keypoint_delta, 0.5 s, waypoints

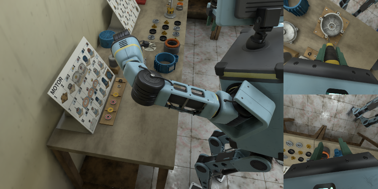R 415 697 1187, 0 100 0, 25 0 -97, 50. L -13 738 826, 30 95 7, 11 4 -99, 30. Base. Camera 927, 0 74 67, 100 -1 0

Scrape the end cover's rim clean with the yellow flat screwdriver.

R499499499501501500501501500 L539506437492498561479502493 B500500500
